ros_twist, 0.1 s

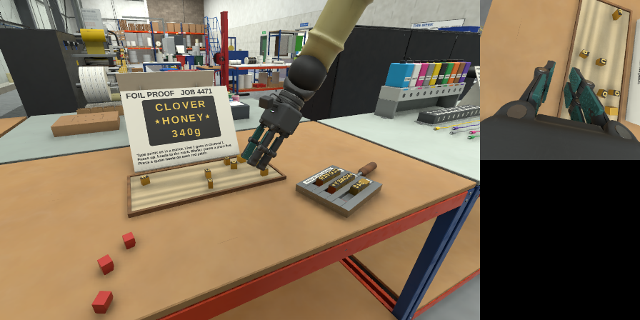R 616 -243 966, 15 52 -84, 96 -27 0, 28. Base. Camera 225 105 1210, 72 -55 -43, -61 -80 0

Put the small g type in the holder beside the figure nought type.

twist: {linear: {x: 0.126, y: 0.147, z: -0.006}, angular: {x: 0.03, y: -0.08, z: -0.22}}
gripper: {position: 0.028}
cmd_vel: {linear: {x: 0.000, y: 0.000}, angular: {z: 0.00}}
